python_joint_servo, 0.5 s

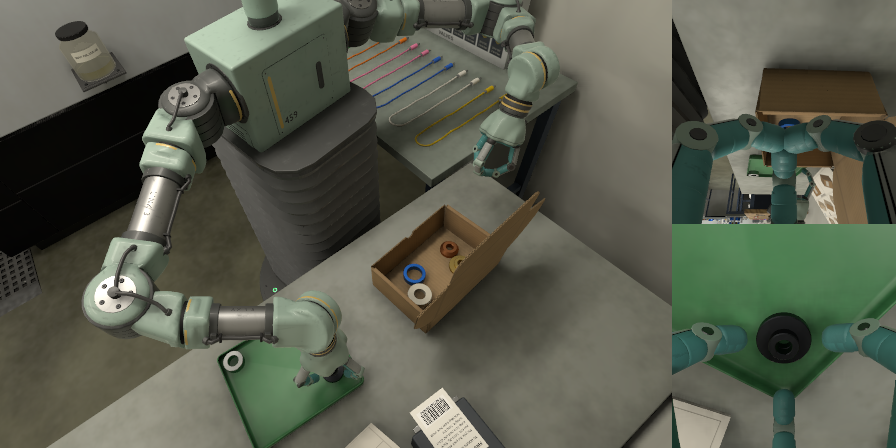R joints 79 55 -98 104 -127 89 121, 465 -310 40, -1 0 -100, 11 99 0, 60, tips 0 -37 140, 33 19 139, -33 19 140. L joints 65 61 -65 115 -108 90 52, 430 220 149, 0 -47 -88, 87 44 -23, 0, tips 0 7 132, 6 -3 133, -5 -3 133. Torso joints 360. Base. Camera 719 -405 869, -49 34 -80, 68 72 -12
right.servo_j([1.382, 0.958, -1.714, 1.809, -2.208, 1.559, 2.105])
right.gripper.move(0.060)
right.move_thumb(0.000, -0.037, 0.140)
right.move_index(0.033, 0.019, 0.139)
right.move_middle(-0.033, 0.019, 0.140)
left.servo_j([1.130, 1.071, -1.139, 2.001, -1.891, 1.565, 0.912])
left.gripper.move(0.000)
left.move_thumb(0.000, 0.007, 0.132)
left.move_index(0.006, -0.003, 0.133)
left.move_middle(-0.005, -0.003, 0.133)
torso.move(0.360)
base.move(0.000, 0.000, 0.000)

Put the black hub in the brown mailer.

right.servo_j([1.312, 0.939, -1.712, 1.767, -2.237, 1.496, 2.131])
right.move_thumb(0.000, -0.038, 0.139)
left.move_thumb(0.000, -0.002, 0.125)
left.move_index(-0.008, 0.004, 0.122)
left.move_middle(0.009, 0.005, 0.122)
